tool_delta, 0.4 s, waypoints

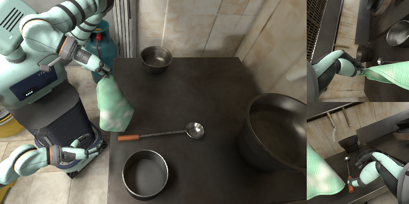R -171 625 272, 44 42 80, 88 0 -48, 42, tips 13 12 105, 17 67 105, 3 67 105. L -117 421 409, 44 84 33, -83 23 52, 0, tips 13 -35 105, 20 -41 105, 4 -37 104. Camera 1613, 6 81 59, 100 -7 0

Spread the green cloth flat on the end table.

R505496508493500503499t500500499i501500501m500501501 L493498502481480483500t502481492i496512494m500504498
